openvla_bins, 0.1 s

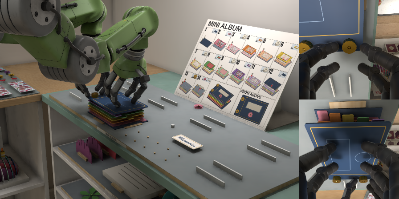R -78 -5 1239, -22 78 58, -82 18 -54, 36, tips 18 -26 146, 18 26 147, -18 26 147, -18 -26 147. L -179 -30 1322, -4 92 38, -87 16 -47, 31, tips 18 23 146, 18 -23 146, -18 -23 147, -18 23 146. Base. Camera 1277, 1 -95 -32

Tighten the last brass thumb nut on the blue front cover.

128 128 128 128 128 128 77 128 128 128 128 129 127 128 128 128 128 128 128 126 129 126 129 89 115 63 128 128 128 128 128 128 128 128 128 128 128 128 128 128 128
